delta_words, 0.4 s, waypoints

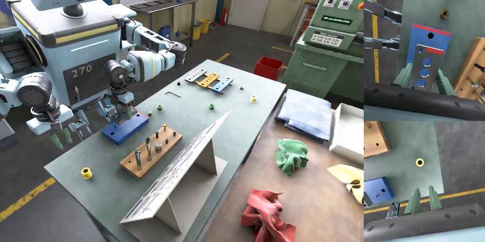R -378 509 439, 0 100 0, -58 0 -82, 22. L -236 569 673, 0 100 0, 82 0 -58, 56. Base. Camera 660, 3 67 74, 100 -4 0

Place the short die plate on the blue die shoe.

R right 0 L left 2 down 18 tipaway 0 close 10 B500500500
